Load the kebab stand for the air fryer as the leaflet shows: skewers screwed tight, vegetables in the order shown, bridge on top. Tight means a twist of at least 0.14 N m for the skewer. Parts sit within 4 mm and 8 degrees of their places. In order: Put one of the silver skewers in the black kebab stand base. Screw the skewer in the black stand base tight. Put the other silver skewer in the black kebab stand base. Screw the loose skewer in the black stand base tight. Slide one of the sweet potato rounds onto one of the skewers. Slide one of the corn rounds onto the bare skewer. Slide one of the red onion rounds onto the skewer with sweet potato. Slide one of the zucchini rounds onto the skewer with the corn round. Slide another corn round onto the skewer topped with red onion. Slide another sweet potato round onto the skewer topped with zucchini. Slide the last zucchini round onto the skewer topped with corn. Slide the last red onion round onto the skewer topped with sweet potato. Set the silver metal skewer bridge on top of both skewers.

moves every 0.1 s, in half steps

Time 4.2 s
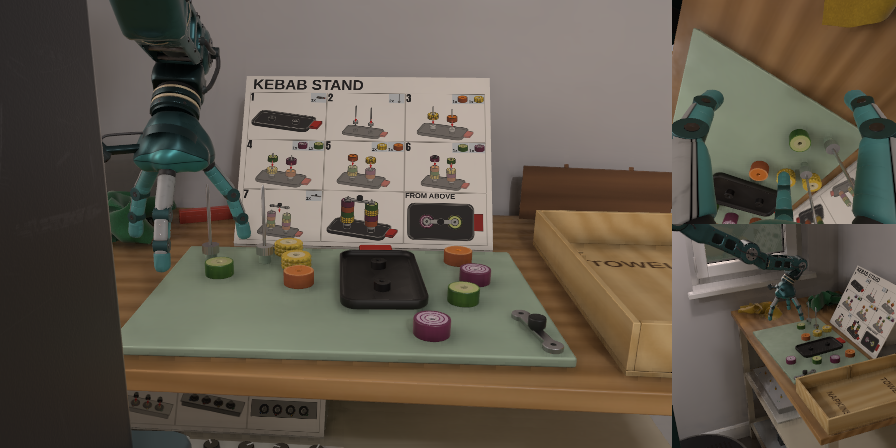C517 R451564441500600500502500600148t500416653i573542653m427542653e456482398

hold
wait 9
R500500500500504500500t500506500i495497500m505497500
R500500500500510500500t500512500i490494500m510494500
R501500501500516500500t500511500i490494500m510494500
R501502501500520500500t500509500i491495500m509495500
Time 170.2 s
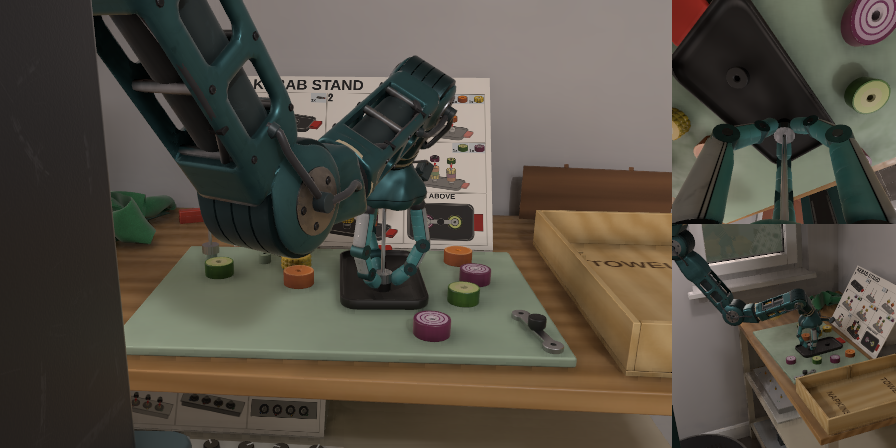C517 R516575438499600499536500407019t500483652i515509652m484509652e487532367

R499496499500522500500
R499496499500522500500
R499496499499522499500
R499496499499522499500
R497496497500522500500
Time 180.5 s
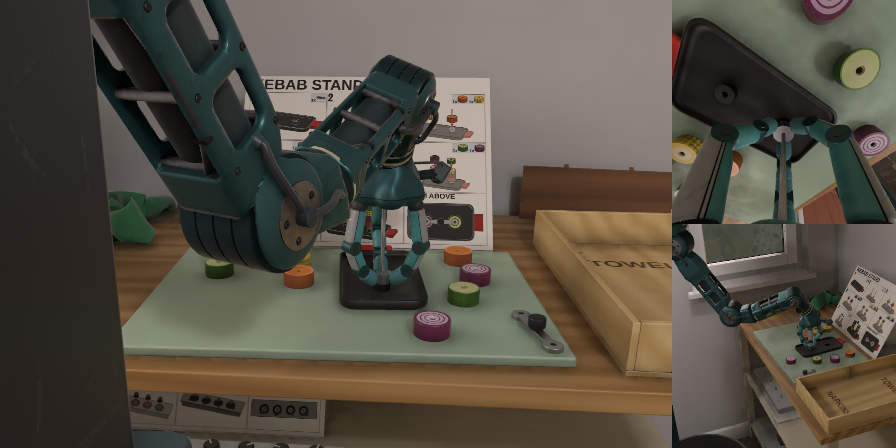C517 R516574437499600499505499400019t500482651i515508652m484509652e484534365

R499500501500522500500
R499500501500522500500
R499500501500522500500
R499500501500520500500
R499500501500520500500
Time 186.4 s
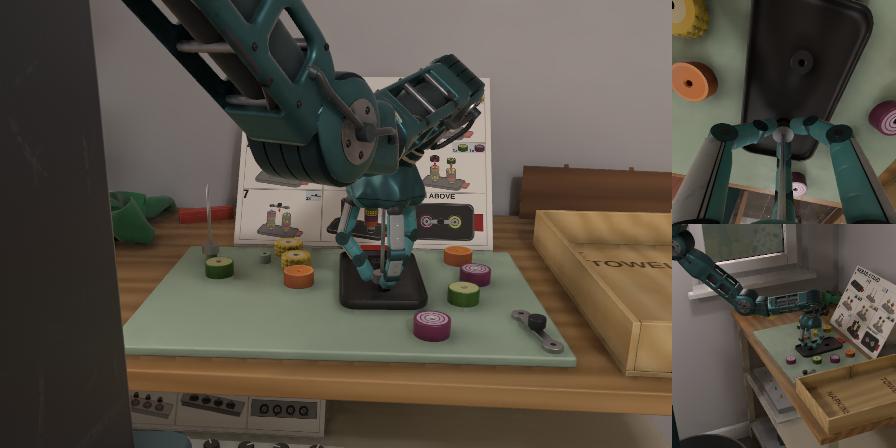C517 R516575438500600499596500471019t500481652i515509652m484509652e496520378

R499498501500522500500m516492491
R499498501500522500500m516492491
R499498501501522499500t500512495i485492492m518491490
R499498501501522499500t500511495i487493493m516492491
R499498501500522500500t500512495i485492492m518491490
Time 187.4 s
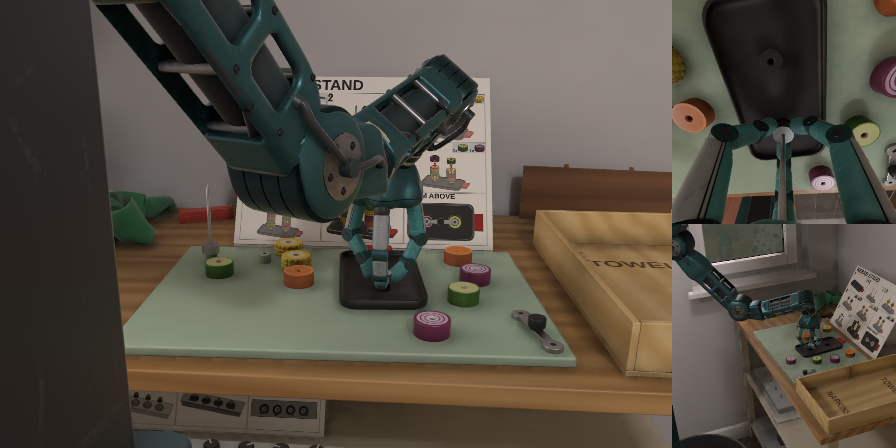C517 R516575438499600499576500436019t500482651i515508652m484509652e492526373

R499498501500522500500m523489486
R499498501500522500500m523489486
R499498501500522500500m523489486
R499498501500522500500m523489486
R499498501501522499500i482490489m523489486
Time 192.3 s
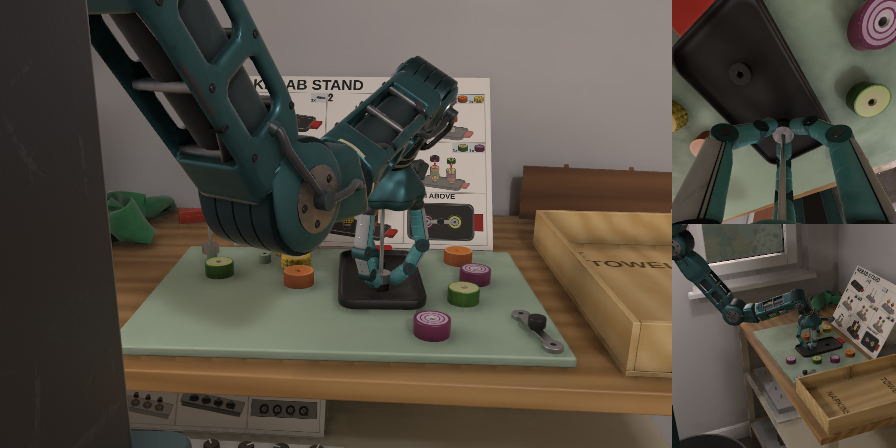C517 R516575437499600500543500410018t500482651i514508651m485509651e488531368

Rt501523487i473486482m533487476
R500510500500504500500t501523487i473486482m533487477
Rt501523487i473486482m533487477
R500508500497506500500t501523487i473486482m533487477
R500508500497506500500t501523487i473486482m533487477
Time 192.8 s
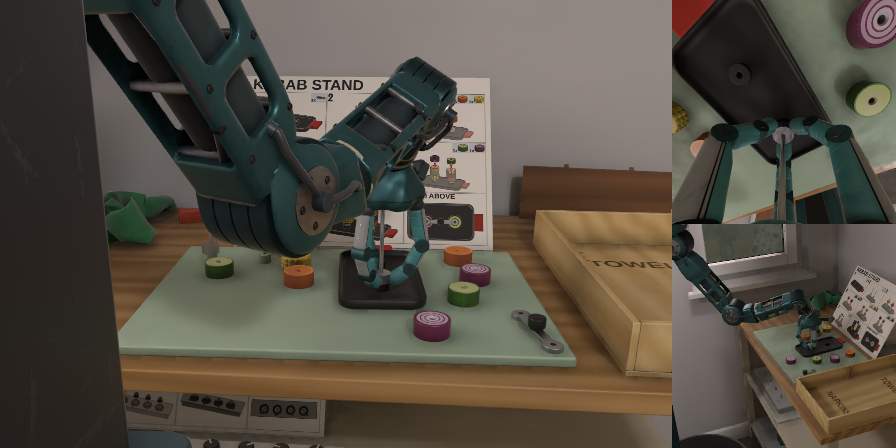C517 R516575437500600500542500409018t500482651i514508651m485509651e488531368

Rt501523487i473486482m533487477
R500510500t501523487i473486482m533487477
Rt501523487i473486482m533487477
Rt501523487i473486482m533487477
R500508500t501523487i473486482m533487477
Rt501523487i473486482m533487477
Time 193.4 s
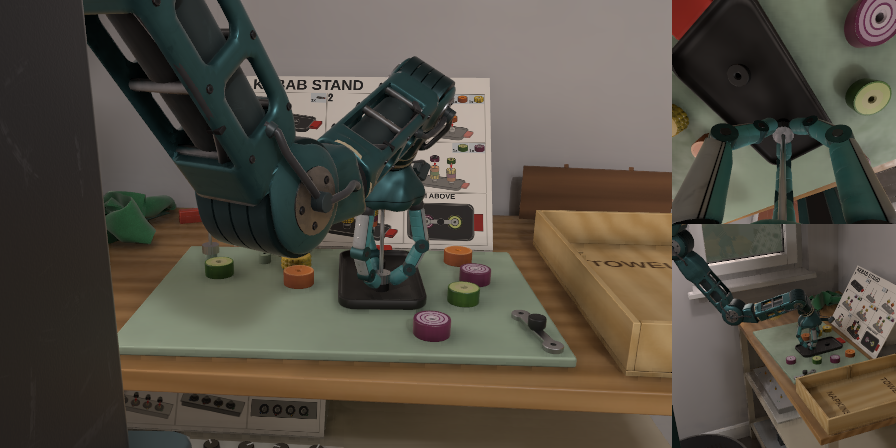C517 R516575437500600500540500409018t500482651i514508651m485509651e488531368

Rt501523487i473486482m533487477
Rt501523487i473486482m533487477
Rt501523487i473486482m533487477
Rt501523487i473486482m533487477
Rt501523487i473486482m533487477
Rt501523487i473486482m533487477
Rt501523487i473486482m533487477
Rt501523487i473486482m533487477
Rt501523487i473486482m533487477
Rt501523487i473486482m533487477
Rt501523487i473486482m533487477
Rt501523487i473486482m533487477
Rt501523487i473486482m533488477
Rt501523487i473486482m533488477
R501502501500500500500t501523487i473486482m533488477
Rt501523487i473486482m533488477
Rt501523487i473486482m533488477
Rt501523487i473486482m533488477
R500500500500500500500t501523487i473486482m533488477
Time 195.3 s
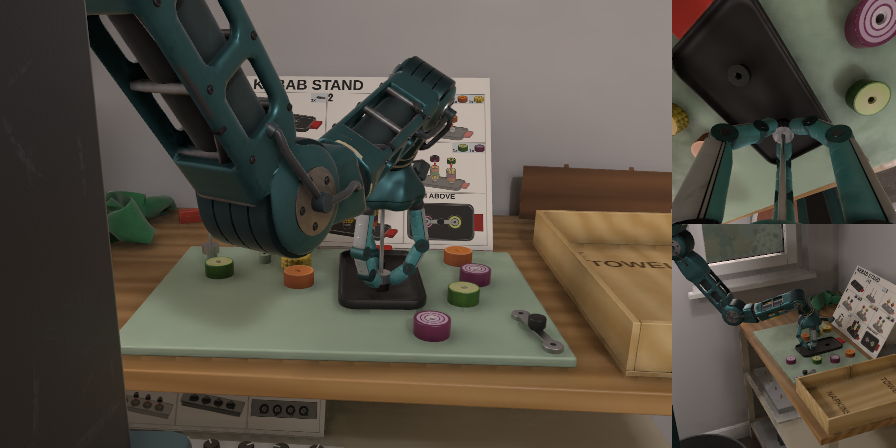C517 R516575437500600500541500409018t500482651i514508651m485509651e488532367

Rt501523487i472486482m533488477
Rt501523487i472486482m533488477
Rt501523487i472486482m533488477
Rt501521489i475487484m529486480
Rt500510496i488494494m515495493
Rt500499500i499500500m500500501
Ri501500500m499500500
Rt500499500i501501500m499501500
Rt500499499i501501499m499501499
Rt500497499i503502499m497501499
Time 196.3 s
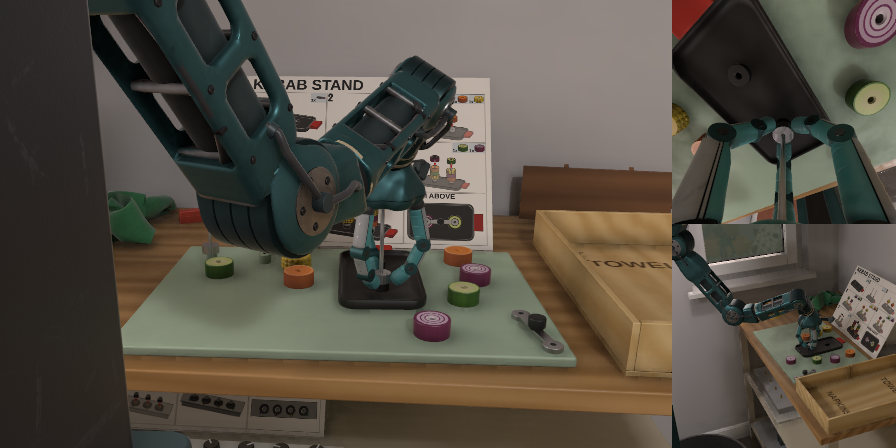C517 R516575437500600500541500409024t500479651i517510652m482510652e488532367

Rt500494500i507504500m495503500
Rt500495501i506503501
hold
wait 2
R500496500
R500488500500502500500
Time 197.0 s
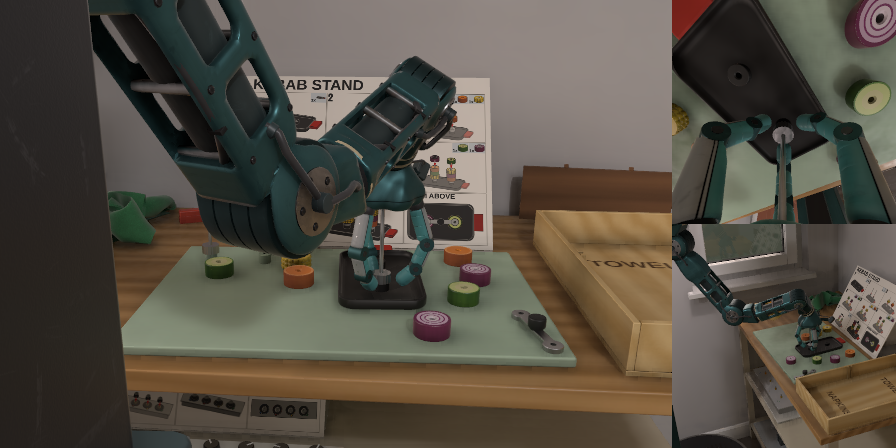C517 R516575437500600500541500409036t500474652i523513652m477513652e488532367

R500474500
R500460500500500500500
R500444500500498500500
R499434501499496501500
R499430501499496501500
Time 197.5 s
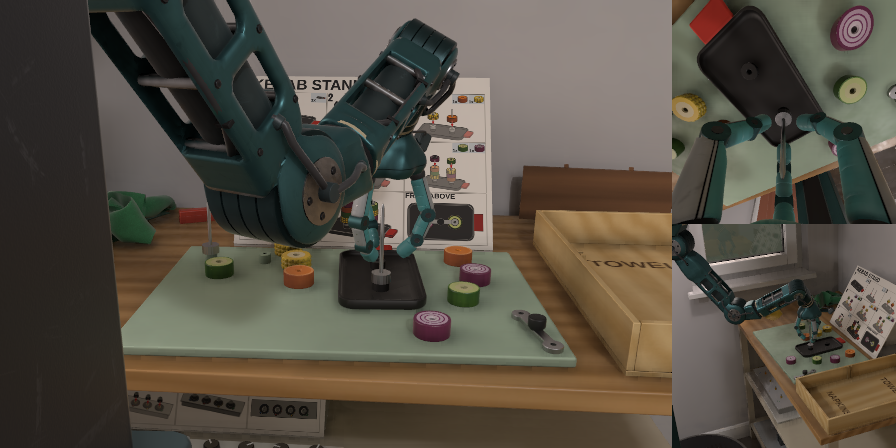C517 R516563437500600500541500409036t500474652i523513652m477513652e489529370

R500430500500496500500
R500428500500496500500
R494430500500496500500
R480442508500494500500
R463460517499494499500
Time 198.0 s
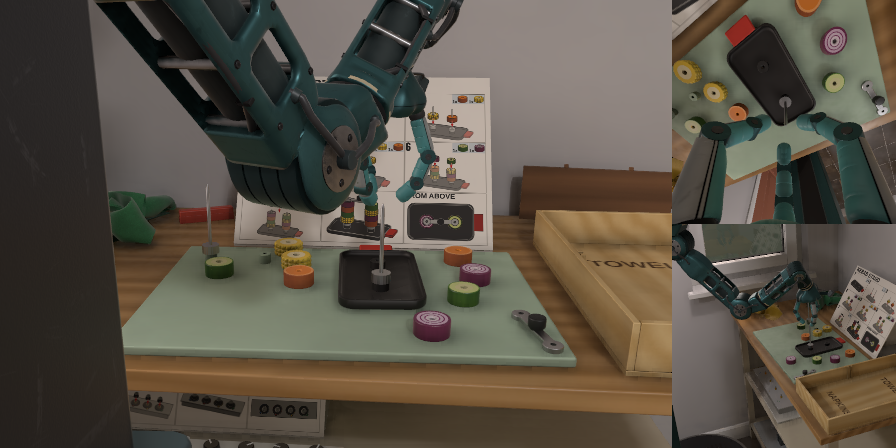C517 R514546438500600501545501411036t500474652i523513652m477513652e492524375

R448480527497492500500
R441494531500492500500
R438500531500490500500
R439502530500490500500
R439502530500492500500
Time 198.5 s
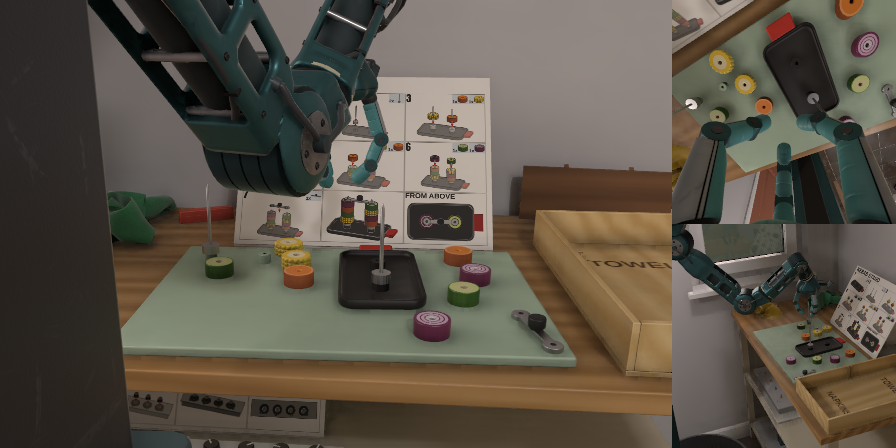C517 R500543445500600499552499415036t500474652i523513652m477513652e486523381

R438504531501492501500
R435504531501492501500
R435502531500490500500
R436500532500490500500
R439498532500492500500
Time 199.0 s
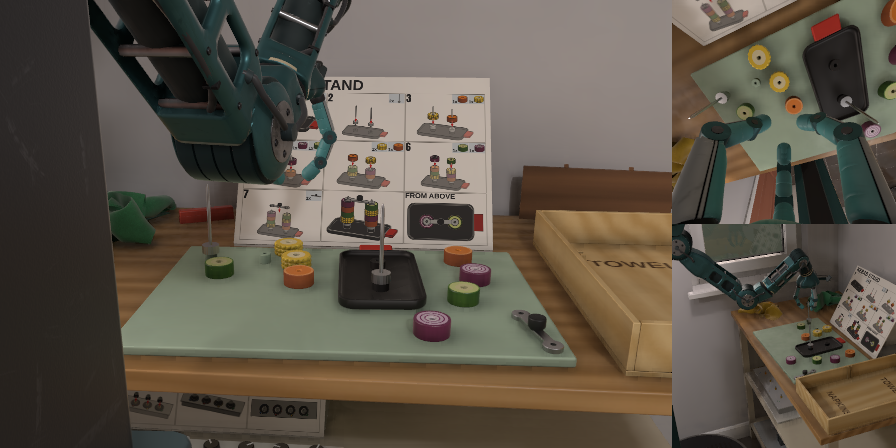C517 R483544453500600499558499419036t500474652i523513652m477513652e478521385

R438500531501492501500
R436500530501490501500
R438500531500490500500
R438500531500492500500
R436500530501492499500
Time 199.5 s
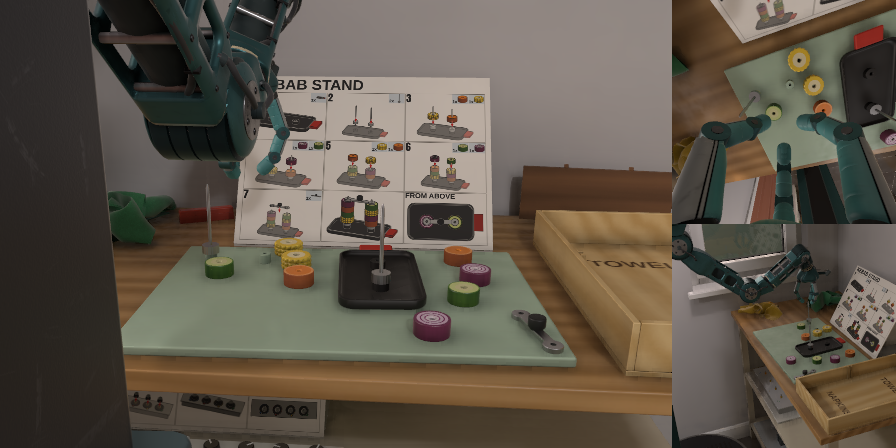C517 R467544462500600499565499424036t500474652i523513652m477513652e470517391

R436502530503492500500
R445516527501492501500
R458534523500494500500
R477550511500496500500
R493560504
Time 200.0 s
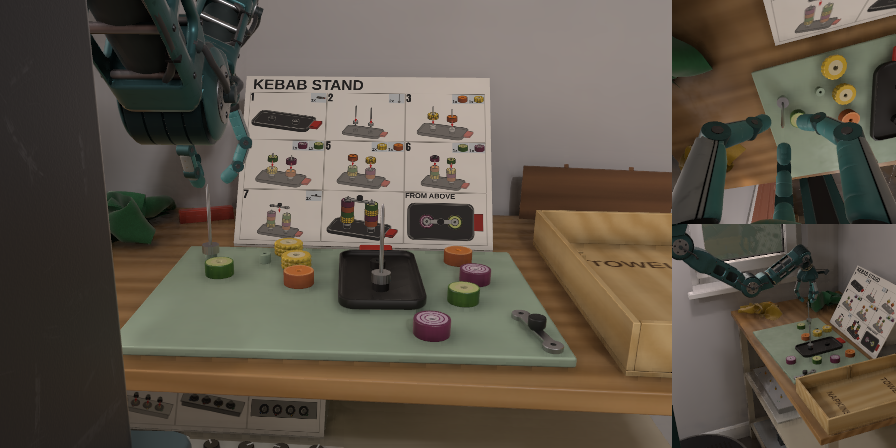C517 R455550468501600499569499428036t500474652i523513652m477513652e464515393

R500568500
R500568500
R499562499
R500552500
R500538500
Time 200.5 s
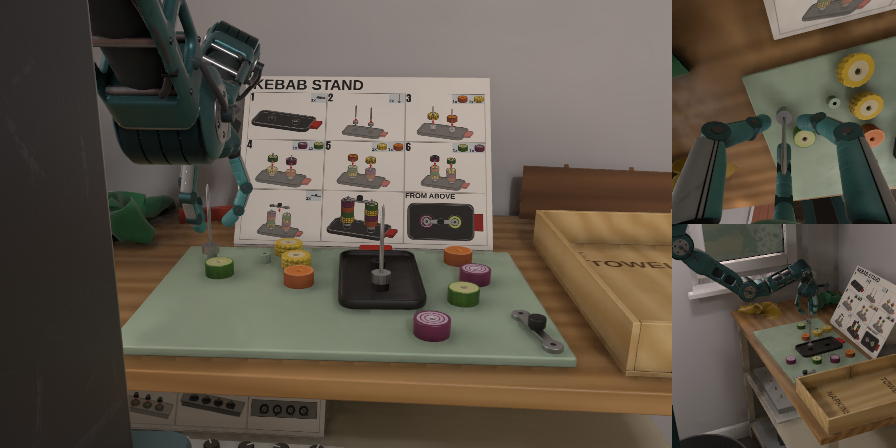C517 R455566468500600499569499428036t500474652i523513652m477513652e464519390

R501526499
R501512499
R500504500
hold
hold
Rt500502500i498499500m501499500
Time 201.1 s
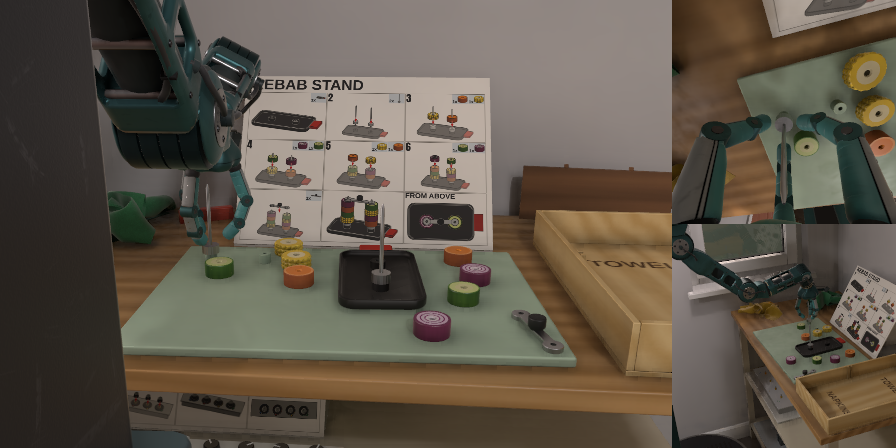C517 R455570468500600500569500428036t500474652i523513652m477513652e464520389

R501504501t500503499i495497498m503498499
R501508501t500511496i485492493m513492494
R500510500t500502500i497498499m502499500
R499510499t500507497i491495496m509495496
R499510499t500495503i508505504m494504504
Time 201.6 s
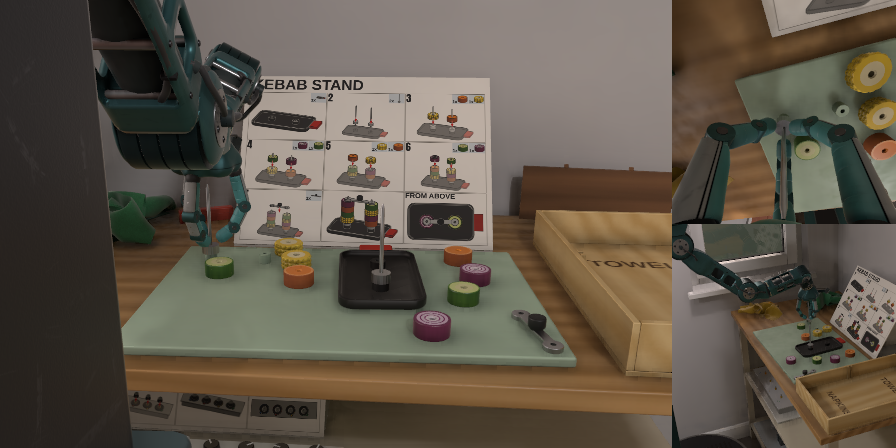C517 R455572468500600500569500428016t500482650i512507649m486508649e464520389

R500510500t500495502
R500510500m493504503
R500508500
R500508500
R499508501
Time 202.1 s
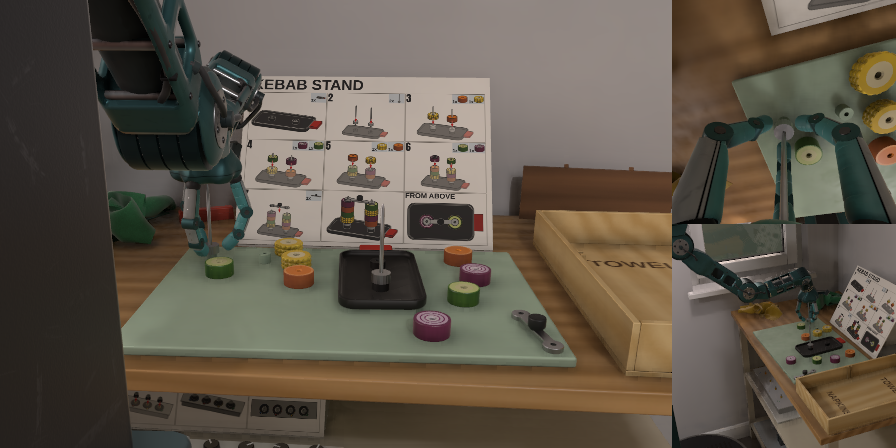C517 R455574468500600500569500428032t500476652i521512652m479512652e464520389

R500506503
hold
hold
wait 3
R500502497
hold
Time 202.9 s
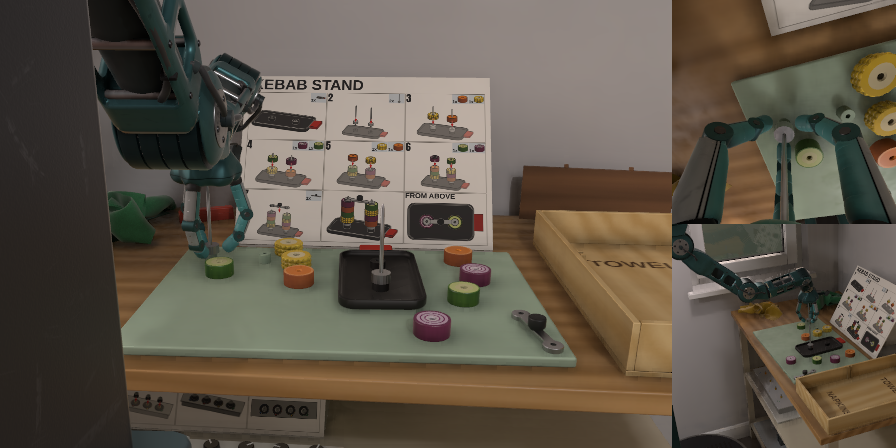C517 R455575468500600500569500428032t500476652i521512652m479512652e464520389

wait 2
Rt500503500i498499500m502499500
Rt500505500i496498500m504498500
Rt500505500i496497500
Rt500505500i496497500m504498500
Rt500505500i496497500m504498500
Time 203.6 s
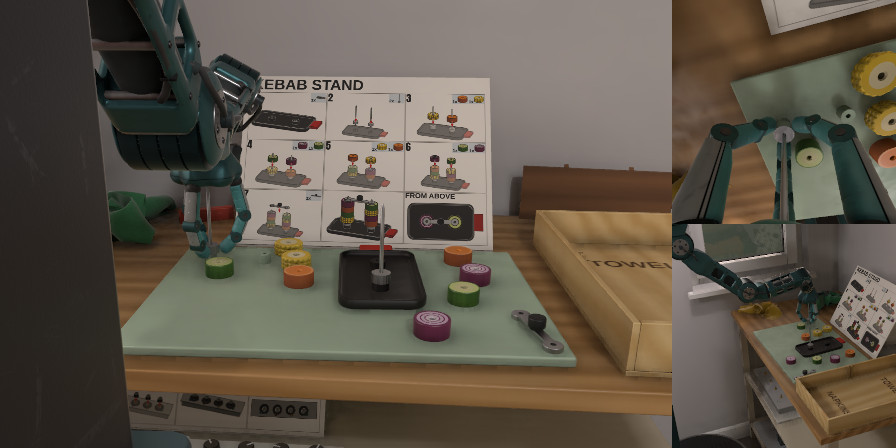C517 R455575468500600500569500428023t500481653i517510653m482510652e464520389

Rt500499500i498499500m501500500
Rt500506497i492495496m508495496
Rt500513493i484491490m516491490
Rt500518491i479488486m522488487
hold
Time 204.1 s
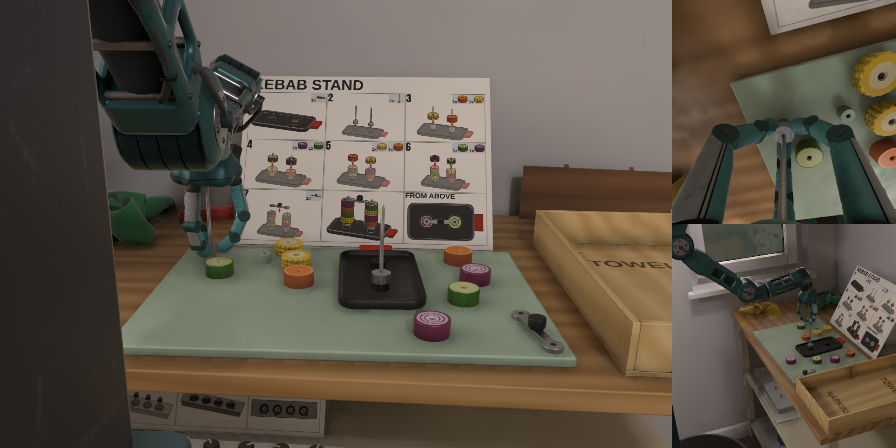C517 R455575468500600500569500428019t500483652i515509652m484509652e464520389

Ri480489488m520488488
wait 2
R501496501
R501492501
R500490500
R500490500
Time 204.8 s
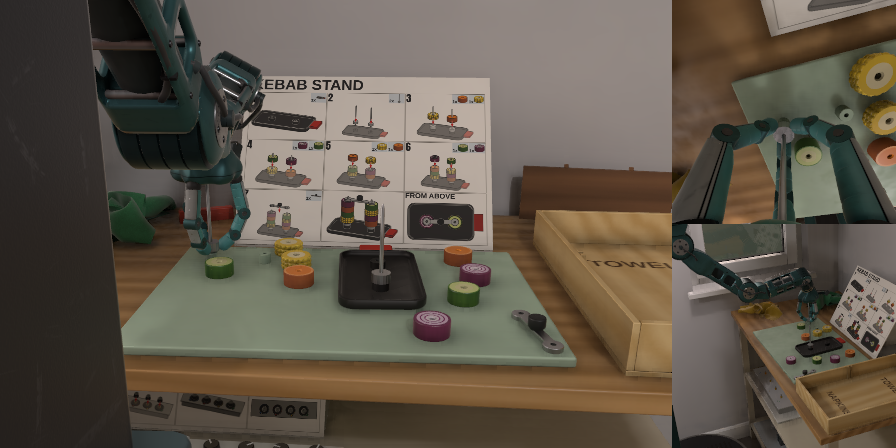C517 R455574468500600500569500428019t500483652i515509652m484509652e464520389

R500490500
R500490500
R500492500
hold
hold
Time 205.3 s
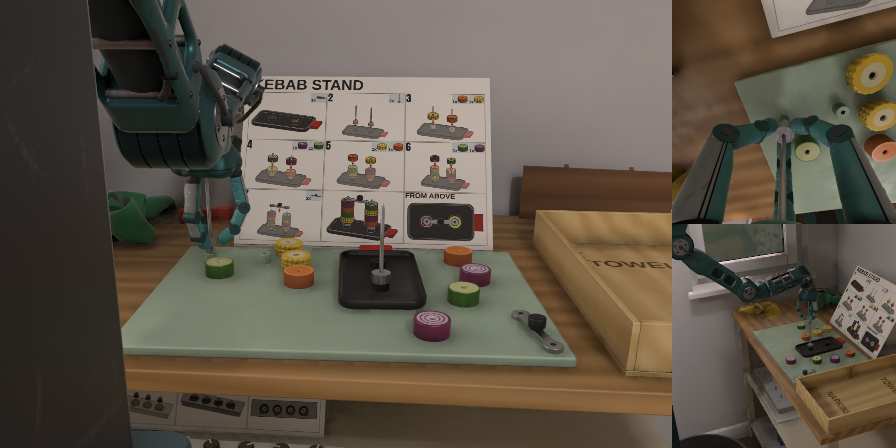C517 R455572468500600500569500428019t500483652i515509652m484509652e464519389

hold
R501492499
R501482499
R504472499
R511468497
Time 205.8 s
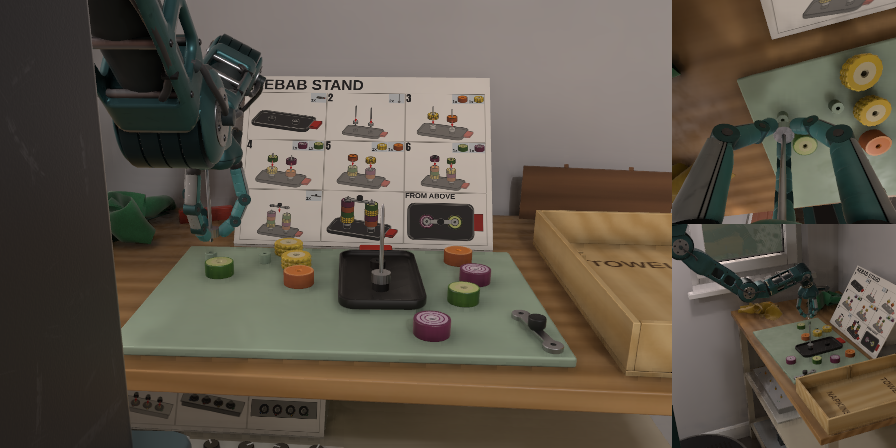C517 R455568468500600500569500428019t500483652i515509652m484509652e464519389

R530474496500496500500
R550488493500494500500
R561496490500492500500
R564500487500492500500
R561500487499492501500
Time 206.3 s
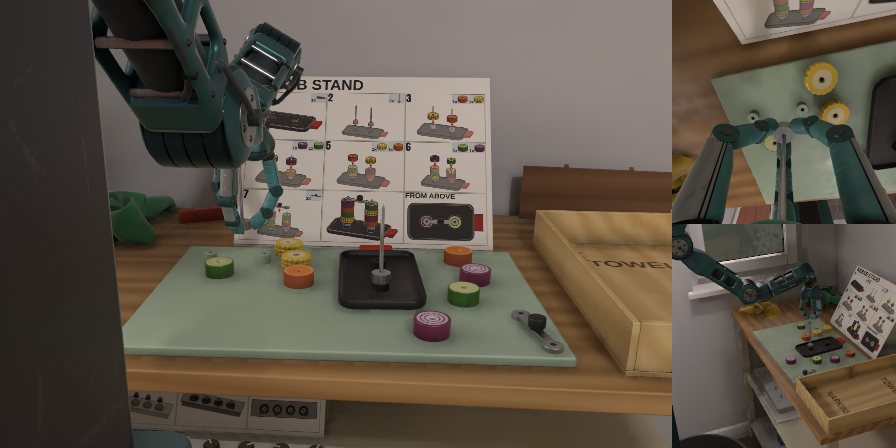C517 R469566465500600500573500432019t500483652i515509652m484509652e470519389

R559500489499492501500
R559498492500492500500
R559500492499494499500
R561500490499494499500
R561500490500492500500
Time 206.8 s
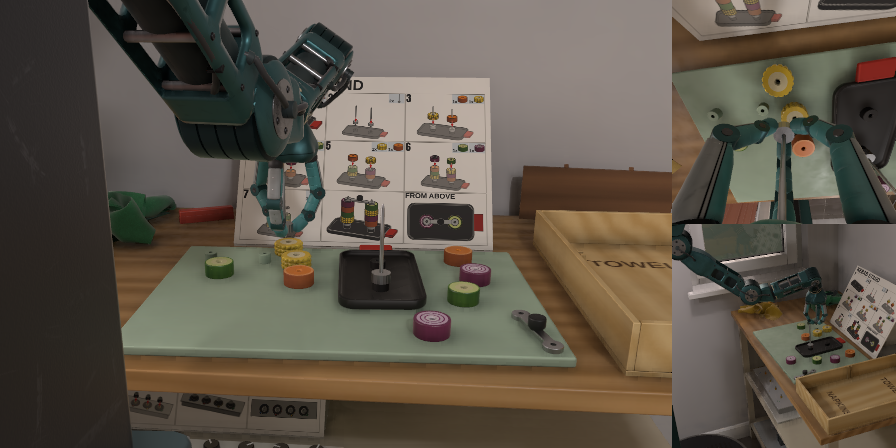C517 R484566463500600500577500437019t500483652i515509652m484509652e478517389

R559500489500492500500
R561500487500492500500m520487488
R562500489500492500500m520487488
R562500492500492500500m520487488
R561500490500494500500m520487488
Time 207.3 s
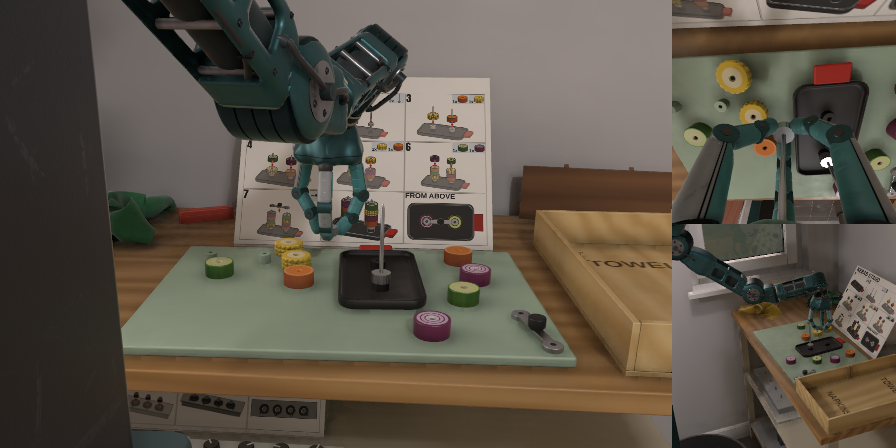C517 R500566460500600500582500442019t500483652i515509652m484509652e487513389

R558498490500494500500m520487488
R557500489500492500500m520487488
R555500490501492499500m520487488
R548506489501494499500m520487488
R537514492499496499500m520487488
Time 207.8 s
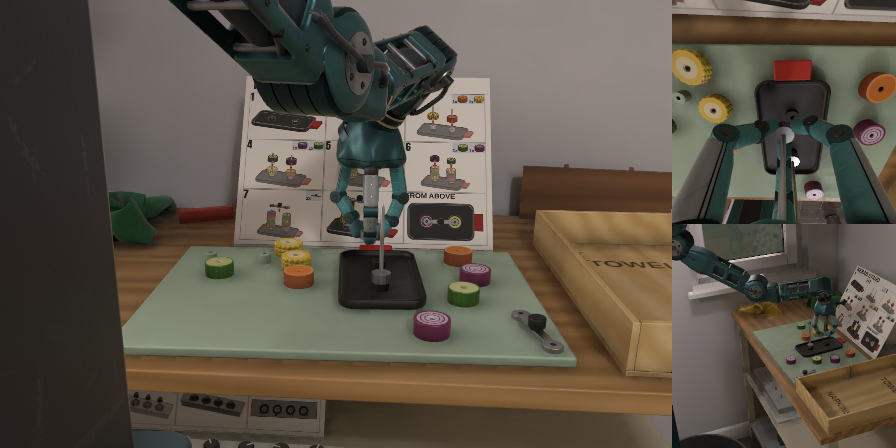C517 R514567457500600500585500447019t500483652i515509652m484509652e496507390

R521518496m520487488
R508516500m520487488
R503510500m520487488
Ri481489489m520487488
Rm519487488
Rm519487488
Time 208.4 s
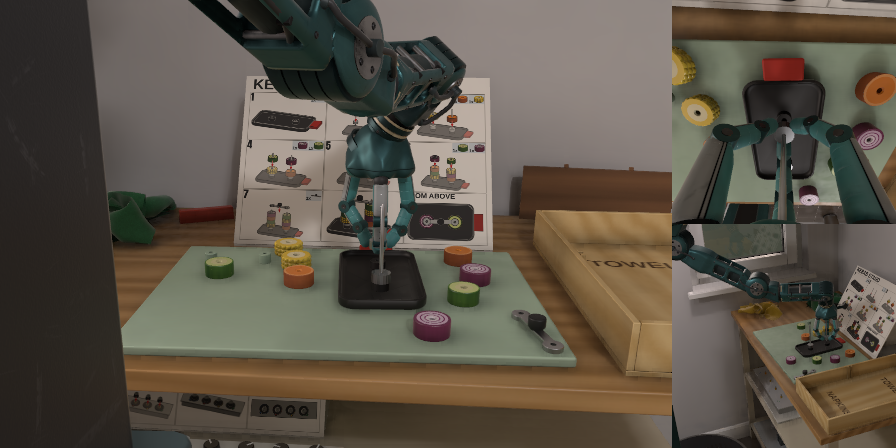C517 R516570457500600499585499447019t500483652i515509652m484509652e498504391

Rm519487488
R499504501m519487488
R501506501m519487488
R503506503m519486488
R503506503m519486488
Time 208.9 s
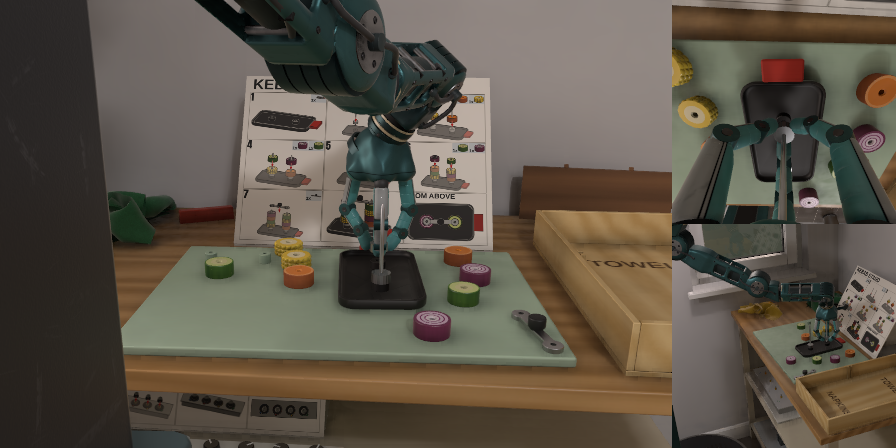C517 R516571457500600499585499448019t500483652i515509652m484509652e498503392

R501508501m519486488
R500508500m519486488
Rm519486488
R500502500m519486488
R500502500m519486488
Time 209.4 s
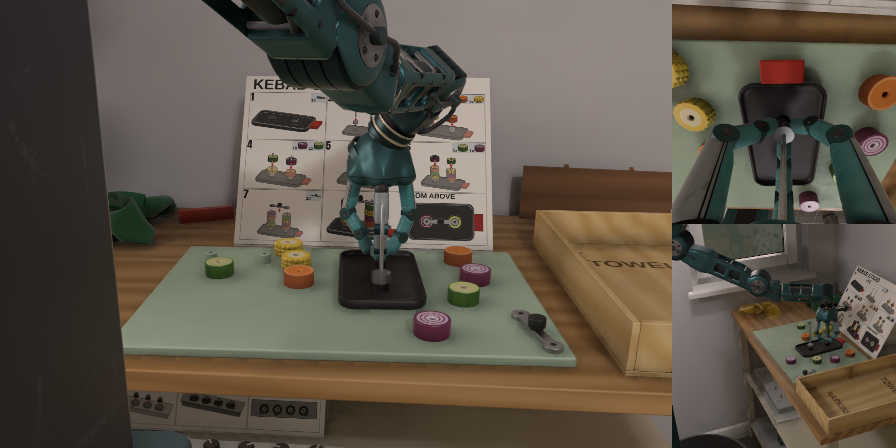C517 R516573458500600499585499448019t500483652i515509652m484509652e498502392

R500502500m519486488
R500502500m519486488
R500504500m519486488
Rm519486488
R500504500m519486488
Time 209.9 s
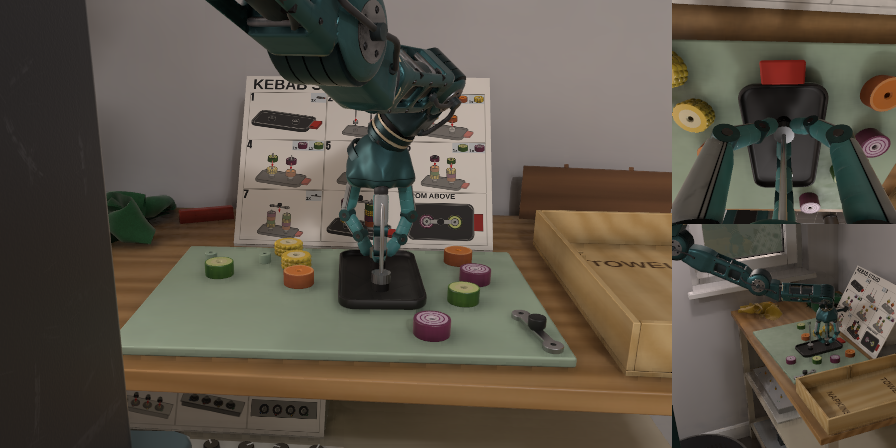C517 R516573458500600499585499448019t500483652i515509652m484509652e499501393

R501498501m519486488
Rm519486488
Rm519486488
Rm519486488
Rm519486488
Rm519486488
R501498499501502501500m519486488
R501500499501508501500m519486488
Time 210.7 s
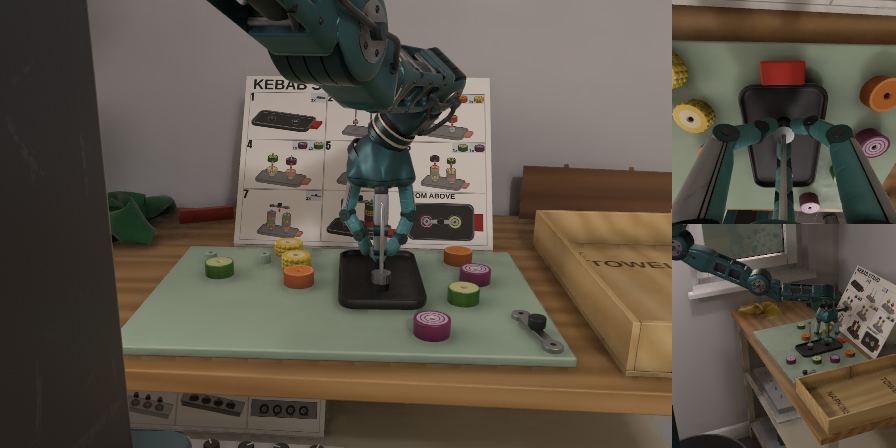C517 R516573458500600500585500447019t500483652i515509652m484509652e499501392

R500504497500518500500m519486488
R499502499499528499500m519486488
R499502499500534500500m519486488
R500500500500536500500m519486488
R500500500500536500500m519486488
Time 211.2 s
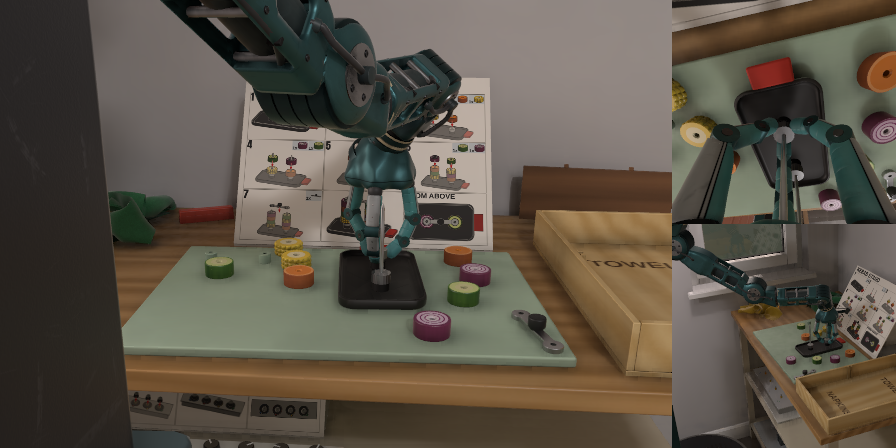C517 R516573458500600500570500428019t500483652i515509652m484509652e496510388

R500500500500536500500m519486488
R500500500500536500500m519486488
R500500500500536500500m519486488
R499500499501536499500m519486488
R499500499501536499500m519486488
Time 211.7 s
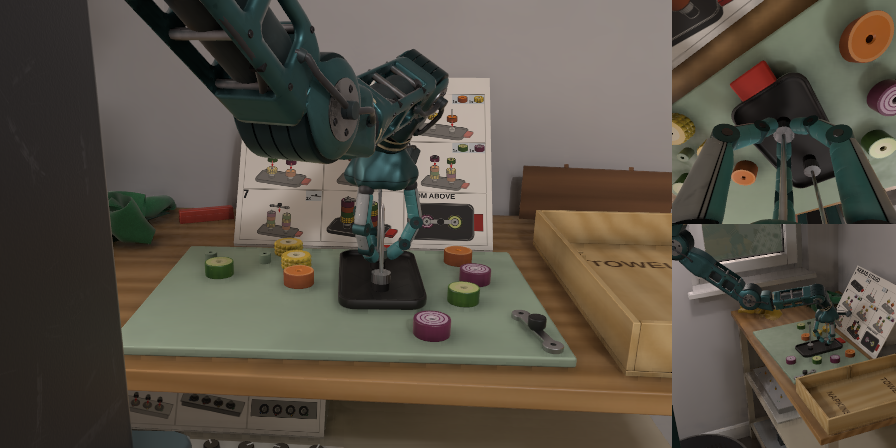C517 R516573458500600500543500410019t500483652i515509652m484509652e492517384

R499500501500536500500m519486488
R500500500500536500500m519486488
R500500500499536499500m519485488
R500500500499536499500m519485488
R499500501500536500500m519485488
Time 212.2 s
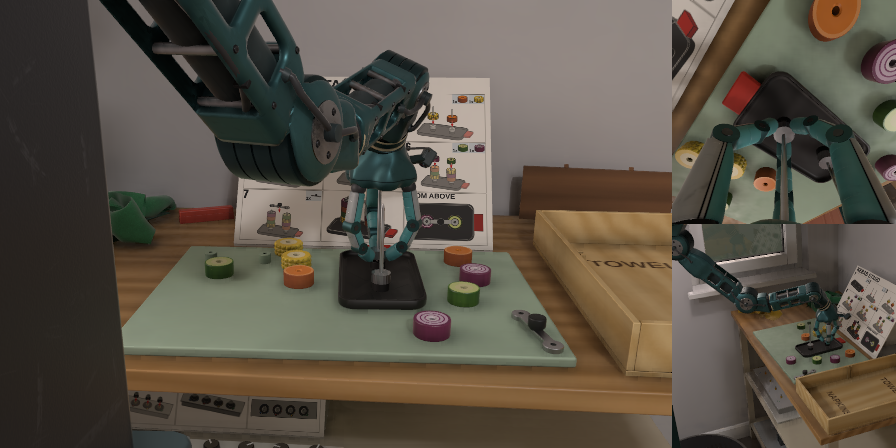C517 R516573457500600500512500401019t500483652i515509652m484509652e488521381

R499500501501536499500m519485488
R499500501501536499500m519485488
R499500501500536500500m519485488
R499500501500530500500m519485488
R499500501500516500500m519485487
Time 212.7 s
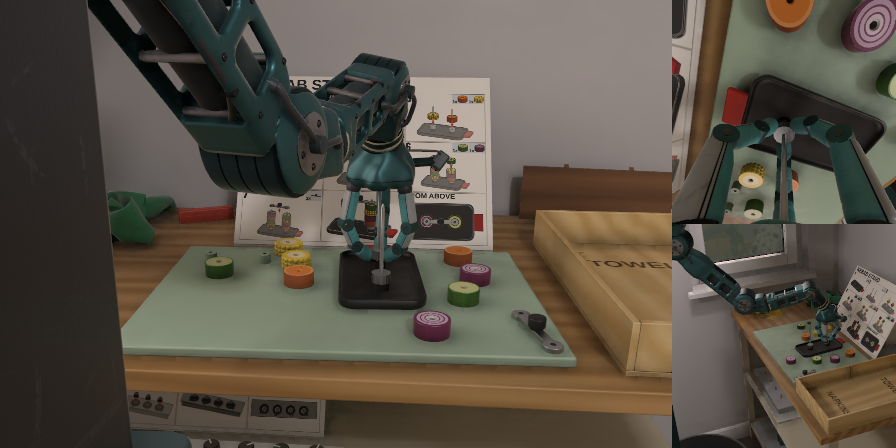C517 R516573457500600500481500402019t500483652i515509652m484509652e485523380

Rm519485487
Rm519485488
Rm519485488
Rt500509496i489493494m511492494
Rt500501500i499499500m501499500
Rt500499500i501500500m499500500
Rt500498500i501501500m499501500
Rt500498499i501501499m499501499
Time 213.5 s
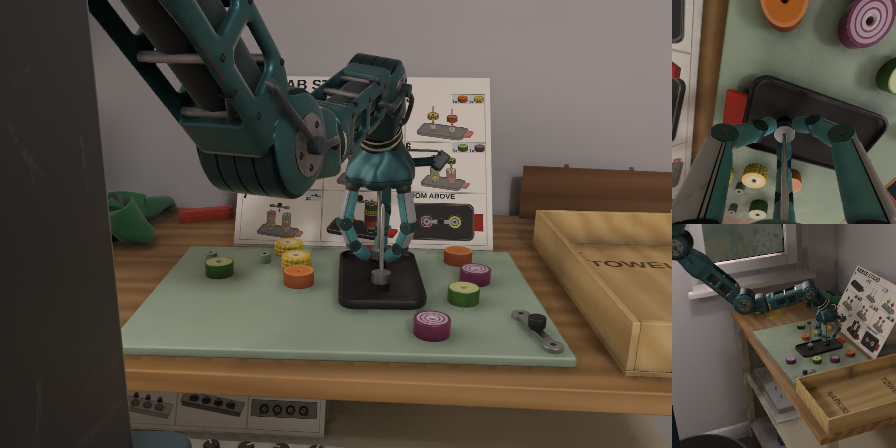C517 R516573458500600500480500402024t500481652i518510653m482510652e485523380

Rt500498499i501501499m498501499
Rt500498500i502501500m498501500
Ri501501500
R501500499500490500500m500500501
R501498499500470500500t500499500
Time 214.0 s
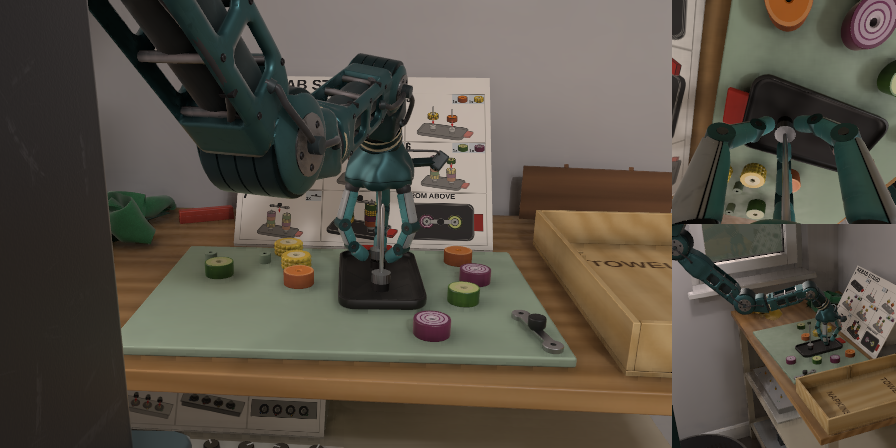C517 R516573458500600500484500401028t500478652i519511652m480511652e485523380

R501498499500452500500t500498500i501501500m499500500
R500498500500444500500
R499498501500444500500
R500496500500444500500
R500498500499444501500
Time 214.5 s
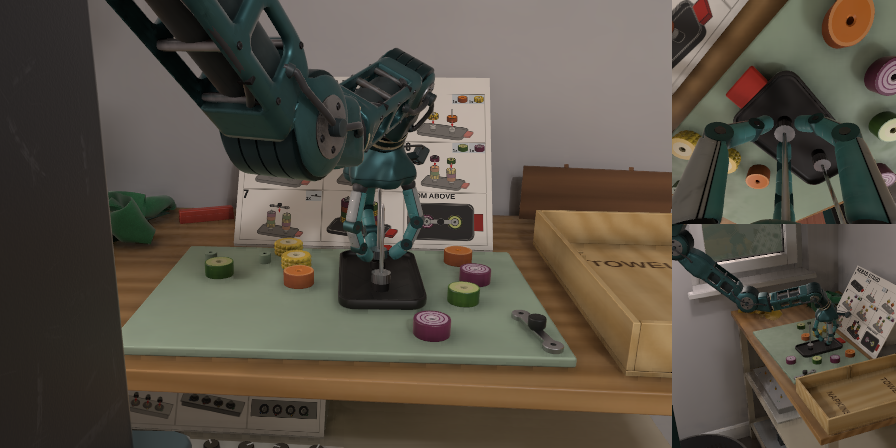C517 R516573458500600500533500405030t500477652i520512652m480512652e490520382

R500498500499444501500
R500498500500454500500
R500498500501476501500
hold
R499500499500500500500
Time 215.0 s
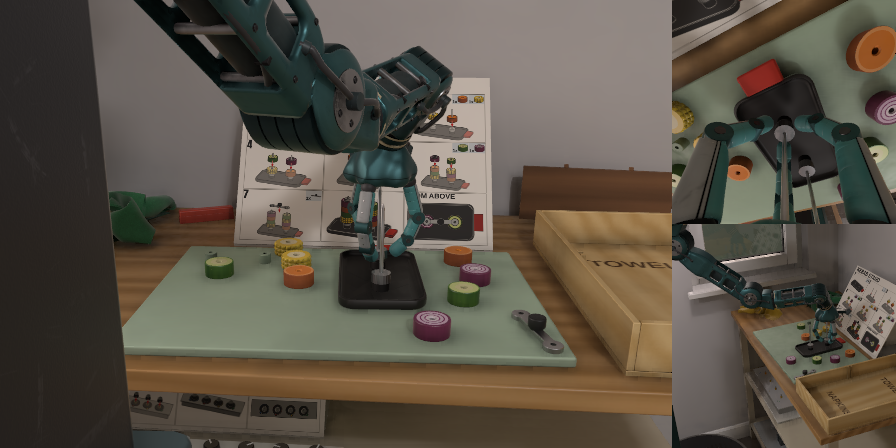C517 R516572458500600500556500417030t500477652i520512652m480512652e493515385

hold
hold
hold
hold
R501500499
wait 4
Re501504501
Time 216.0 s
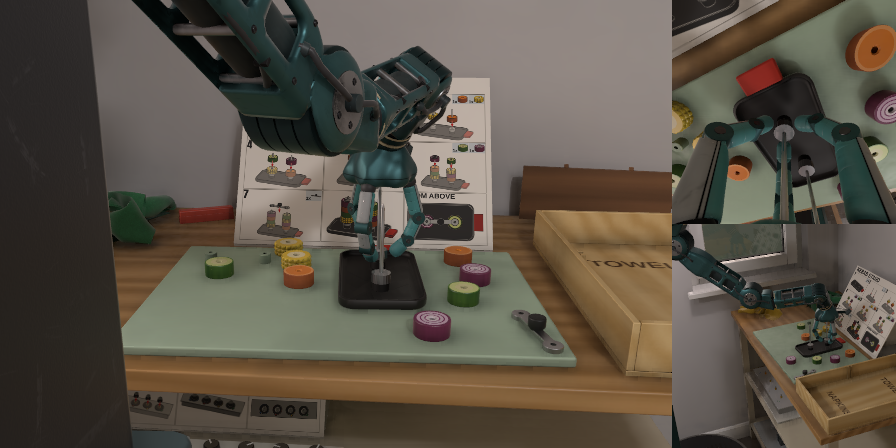C517 R516573458500600500556500417030t500477652i520512652m480512652e493515385

hold
Re501506501
hold
Re501506501
hold
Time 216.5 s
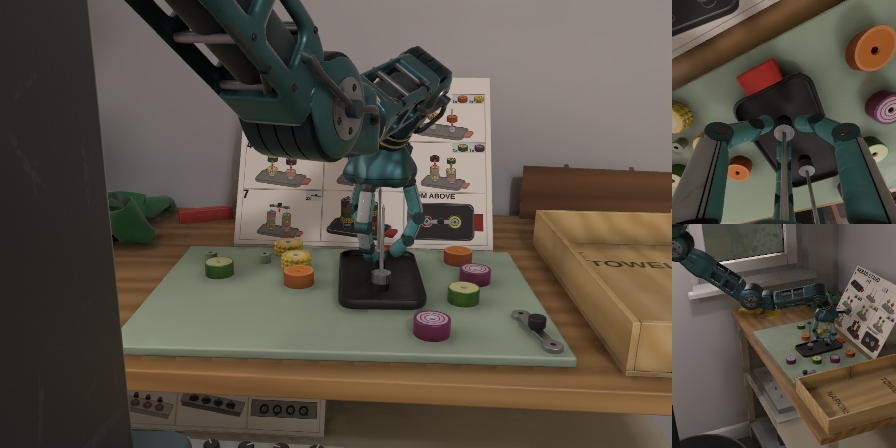C517 R516573458500600500556500417030t500477652i520512652m480512652e493516385

Re501508501
hold
Re501510501
hold
Re501510501
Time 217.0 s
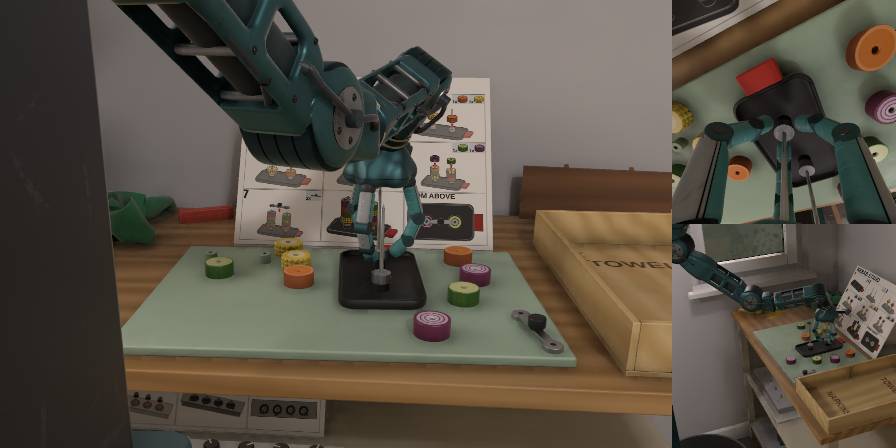C517 R516572458500600500556500417030t500477652i520512652m480512652e493518385

hold
Re500510503
hold
Re500510503
Re500510503
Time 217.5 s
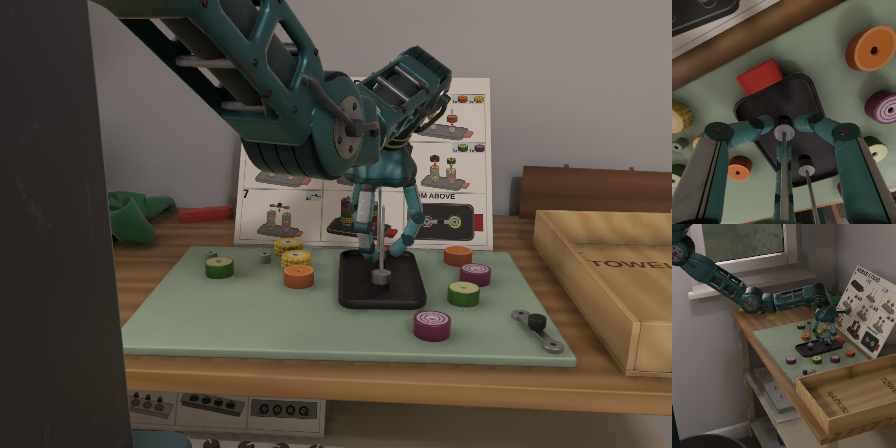C517 R516573458500600500556500417030t500477652i520512652m480512652e493520385

hold
Re503510503
hold
Re500510503
Re501508504
